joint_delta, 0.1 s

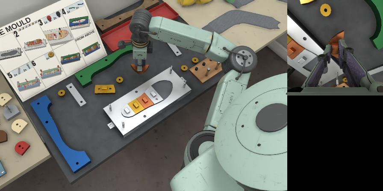R joints 66 104 -77 103 -74 99 -11, 695 -102 92, 0 0 -100, 77 -63 0, 16. Torso joints 579. Base. Camera 143 312 1038, 39 -31 -87, -60 -80 2

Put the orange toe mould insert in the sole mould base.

R537502515534511508256491 T502 B500500500
